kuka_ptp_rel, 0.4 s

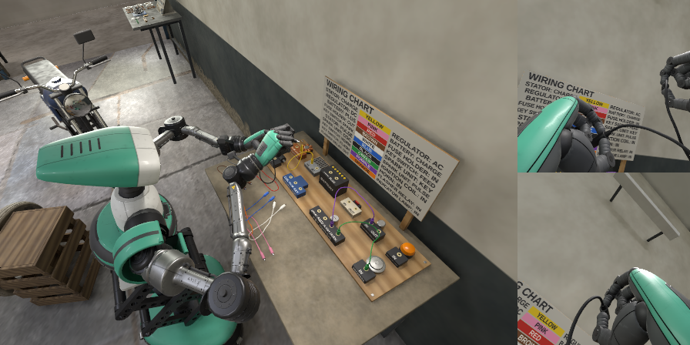R joints 123 59 -93 128 0 -69 85, 575 -142 450, 96 -5 -28, 29 10 95, 1, tips 18 35 106, 19 57 108, 6 45 63, -10 42 56, -22 41 51. L joints 89 46 -76 118 -6 -33 137, 569 -45 336, 39 -88 -26, -79 -18 -59, 0, tips 18 -36 105, 19 -57 107, 6 -45 63, -10 -43 56, -22 -42 51. Torso joints 205. Base. Camera 223 -692 984, 26 65 -72, 89 -45 -8

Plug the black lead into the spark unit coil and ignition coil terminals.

R: PTP_REL {A1 2.89, A2 -4.57, A3 -1.88, A4 -5.86, A5 -14.08, A6 1.60, A7 -5.85}
R: GRIP(0.0)
L: PTP_REL {A1 -14.70, A2 -4.99, A3 5.58, A4 -2.59, A5 0.72, A6 3.12, A7 10.20}
